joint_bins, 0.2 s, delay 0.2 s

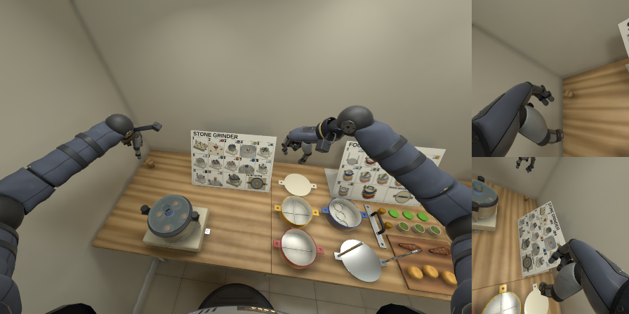R joints 47 51 -43 108 70 -71 -2, 532 -196 377, 0 0 -100, 70 72 0, 27, tips 14 18 124, 15 75 126, 6 44 74, -10 40 66, -22 40 60. L joints 56 51 -60 84 35 -73 51, 632 404 302, -7 16 -98, -93 -37 0, 58, tips 15 -10 125, 24 -83 126, 6 -83 126, -10 -40 66, -21 -39 59. Torso joints 922. Base. Head 0 49. Camera 128 0 831, 66 0 -75, 0 -100 0

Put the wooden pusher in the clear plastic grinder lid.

131 123 126 125 128 127 126 72 128 128 128 128 128 128 128 128 128 128 128 128 128 128 128 125 133 129 131 129 129 130 155 128 128 128 128 128 128 128 128 128 128 128 128 128 128 128 128 128 128 124 128 128
